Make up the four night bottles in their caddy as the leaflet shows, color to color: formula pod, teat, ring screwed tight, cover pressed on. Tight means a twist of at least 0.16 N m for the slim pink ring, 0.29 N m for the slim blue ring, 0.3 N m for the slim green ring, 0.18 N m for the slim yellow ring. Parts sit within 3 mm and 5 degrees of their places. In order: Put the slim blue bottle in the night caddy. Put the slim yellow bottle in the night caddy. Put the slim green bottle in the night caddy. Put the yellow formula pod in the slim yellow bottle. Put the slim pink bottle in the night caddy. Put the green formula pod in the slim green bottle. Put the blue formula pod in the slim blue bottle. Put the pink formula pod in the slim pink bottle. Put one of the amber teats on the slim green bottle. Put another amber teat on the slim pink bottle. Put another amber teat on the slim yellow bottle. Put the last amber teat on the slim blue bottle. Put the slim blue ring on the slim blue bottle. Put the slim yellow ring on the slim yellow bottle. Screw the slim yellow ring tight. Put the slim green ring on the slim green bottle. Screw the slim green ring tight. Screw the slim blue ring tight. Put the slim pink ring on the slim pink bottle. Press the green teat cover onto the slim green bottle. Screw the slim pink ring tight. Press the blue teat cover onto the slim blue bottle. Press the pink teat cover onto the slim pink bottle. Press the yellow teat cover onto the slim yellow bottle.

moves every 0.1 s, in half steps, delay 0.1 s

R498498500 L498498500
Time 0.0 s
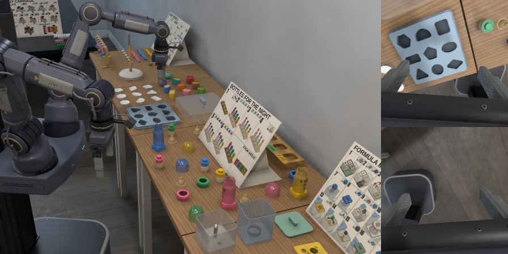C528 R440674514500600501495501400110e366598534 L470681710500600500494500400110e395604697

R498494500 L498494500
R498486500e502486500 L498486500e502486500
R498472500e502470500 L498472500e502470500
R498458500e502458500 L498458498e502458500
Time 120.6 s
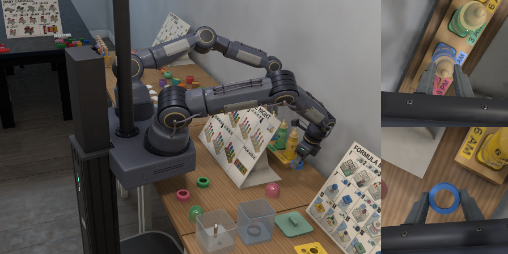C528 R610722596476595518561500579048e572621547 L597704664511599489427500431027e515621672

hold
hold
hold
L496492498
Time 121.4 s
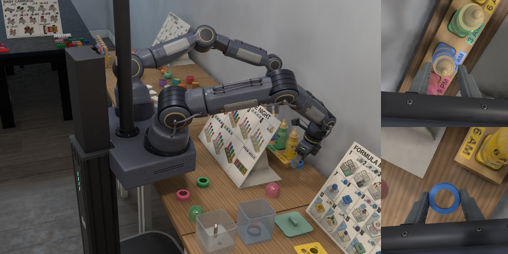C528 R610720596476595518561500579048e572620547 L597701664511599489427500431041e515620672

R491406511500506500500 L490420501e488466503
R487398526500510500500 L489408505e486462502
R483402546500516500500 L487404506500500502500
R480420571500524500500 L483404510502498502500
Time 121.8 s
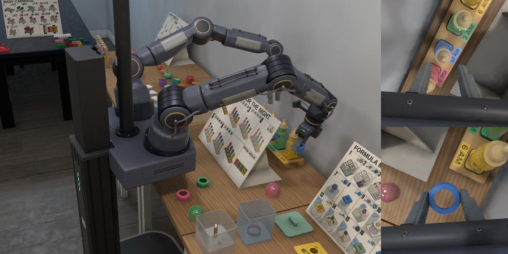C528 R609701600478596519565500576048e568608546 L595684665511599489427500431041e512612673

R478444595500534500500 L477404511
R478470607500538500500 L460412519502498502507
R480486609500538500500 L437424529502496504500
R480492613500540500500 L418448539502496504512
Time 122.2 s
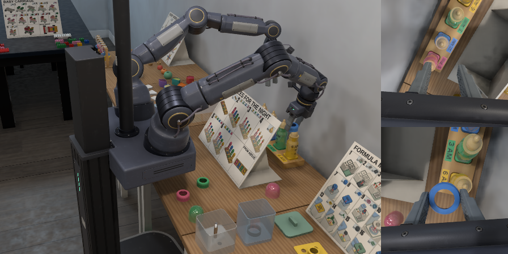C528 R605691619483596524582500558048e564601554 L589665668510599491428501430041e507601673

R478490613500540500500 L405486547502494504500
R476488613502540500500 L399514551505494506516
R478492611502540498500 L397518554505494506500
R479498605500538498500 L397516552505494506504
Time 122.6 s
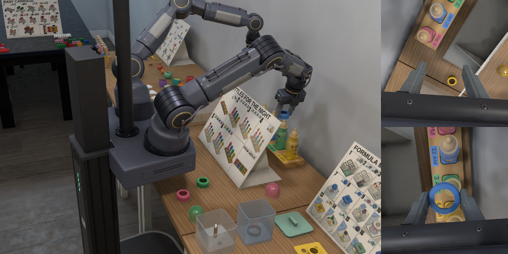C528 R601690643490595528595501532048e561601570 L570663678507600494431501427057e491588681

R479502601500538500500 L393516552503494506500
R481510579500532500500 L395518550503494506500
R488518552502520500500 L398524545505494506500
R495516525502510498500 L412538538505496506500
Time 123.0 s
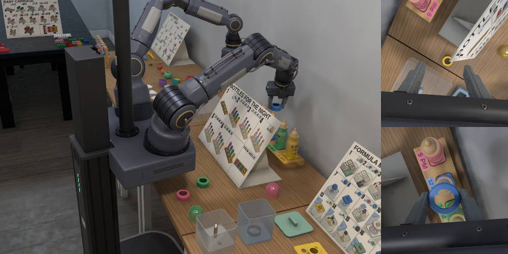C528 R597691663497596529600501508048e557604586 L548667689504600497435500424061e474580686

L425556532503496506500
L443574528502496504500e489516525
L454586523
L467592514502498502500
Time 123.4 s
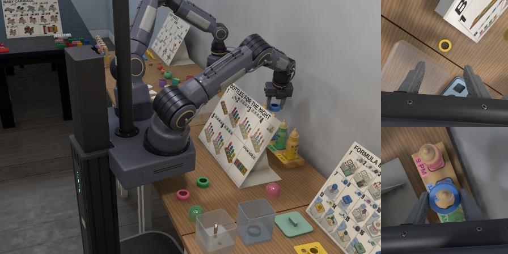C528 R597693665499596530600500505048e556605588 L533680697501600499437500422061e466579689

L481594508
L490594505500500502504
L494592503500500500500
L496588500
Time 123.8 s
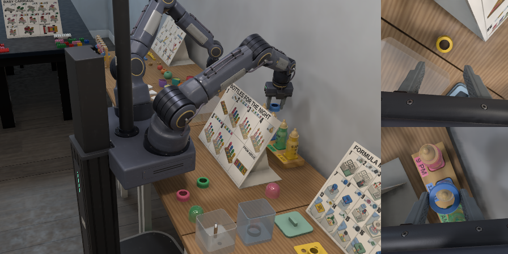C528 R597693665499596530600500505048e556605588 L530700699500600500437500422062e472587694

L496586498
L500572498
L500558498
L500536498
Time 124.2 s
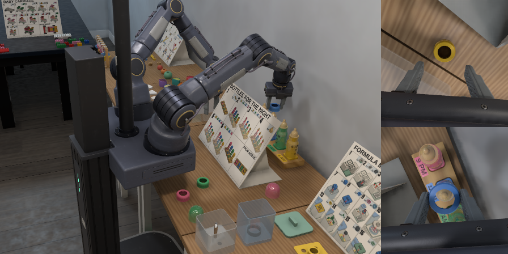C528 R597693665499596530600500505048e556605588 L530718699500600500438500422065e480596698

hold
hold
hold
hold
hold
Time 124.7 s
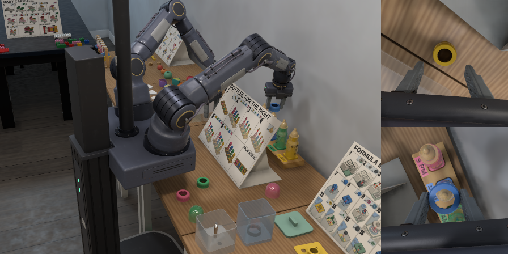C528 R597693665499596530600500505048e556605588 L530721699500600500437500422065e482599698

R500500496 L500500496
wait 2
R500498498 L500498498
hold
R500500498 L500502498
R498514498 L502520500
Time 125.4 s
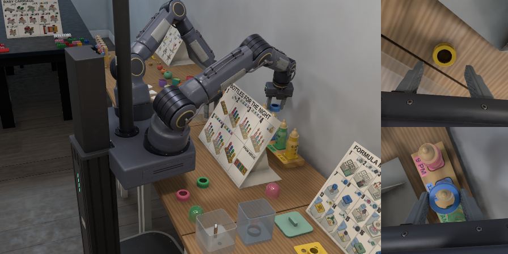C528 R597693664499596530600500505048e556605588 L530721699500600500437500422065e482599698

R498530500 L504542500
R500542500 L504554498
R500544500 L504554498
R500538498 L502546498
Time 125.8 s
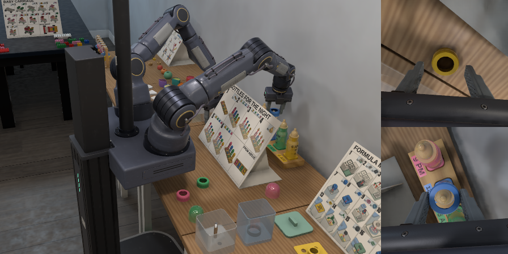C528 R597700665498596529600500505048e557609589 L531730698500600500438500422065e486605699

R500530496 L500540498
R500518496500500500500 L498522498
hold
hold
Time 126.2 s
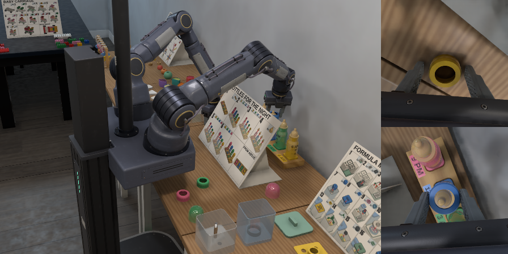C528 R597703665498595530600501505048e558612590 L531737698500600500437500422065e490611700

L500498498500500500476
hold
hold
hold
